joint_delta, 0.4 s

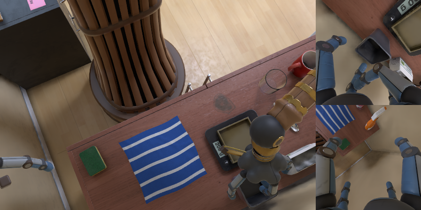R joints 99 75 -69 137 84 -96 112, 484 -485 399, 37 4 -93, 17 -98 3, 195, tips 0 -110 179, 109 0 179, 0 109 179, -109 0 179. L joints 40 86 -111 109 48 -64 82, 754 138 155, 50 -1 -87, -87 1 -50, 0, tips 0 -35 121, 95 0 179, 0 -20 179, -95 0 179. Torso joints 459. Camera 591 -147 1096, -21 10 -97, 42 91 1

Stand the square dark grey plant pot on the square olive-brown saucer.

R499500500499500500500500 L488477479464478520503501t500500501i500500500m500500500r500500500
